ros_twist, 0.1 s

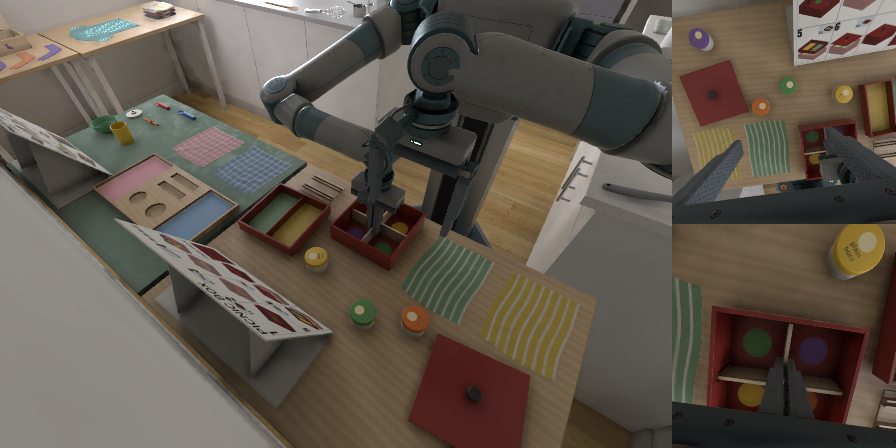R 501 -52 38, -1 -1 -100, 1 -100 1, 4. L 638 90 315, 0 0 -100, 0 -100 0, 128. Base. Camera 1022 235 722, -52 -42 -75, -61 79 -3

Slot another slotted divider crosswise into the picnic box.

right_twist: {linear: {x: -0.001, y: 0.003, z: -0.019}, angular: {x: 0.00, y: 0.00, z: 0.00}}
right_gripper: {position: 0.001}
left_twist: {linear: {x: 0.000, y: 0.000, z: 0.000}, angular: {x: 0.00, y: 0.00, z: 0.00}}
left_gripper: {position: 0.128}
cmd_vel: {linear: {x: 0.000, y: 0.000}, angular: {z: 0.00}}
